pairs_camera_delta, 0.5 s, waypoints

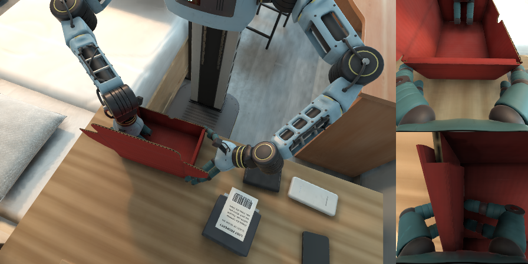R -219 18 769, -12 43 90, 94 33 -4, 8, tips 19 -14 109, 19 10 104, -19 10 104, -19 -15 110. L 0 71 711, -80 2 60, 31 -84 45, 112, tips 19 87 118, 19 -87 118, -19 -82 122, -19 82 122. Base. Camera 699, 4 -46 -89

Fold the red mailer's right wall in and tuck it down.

R: position x=+1 y=+0 z=-1 rotation rx=-1.2 ry=+3.7 rz=-1.9 grip=-4 thumb thumb_x=+0 thumb_y=+3 thumb_z=-1 index index_x=+0 index_y=-1 index_z=+1 middle middle_x=+0 middle_y=-1 middle_z=+0 ring ring_x=+0 ring_y=+4 ring_z=-2 | L: position x=-1 y=+0 z=+1 rotation rx=-0.4 ry=+0.3 rz=+0.4 thumb thumb_x=+0 thumb_y=-2 thumb_z=+2 index index_x=+0 index_y=+9 index_z=+6 middle middle_x=+0 middle_y=+0 middle_z=+0 ring ring_x=+0 ring_y=+0 ring_z=+0 | base forward=+0 left=+0 turn_left=+0.0
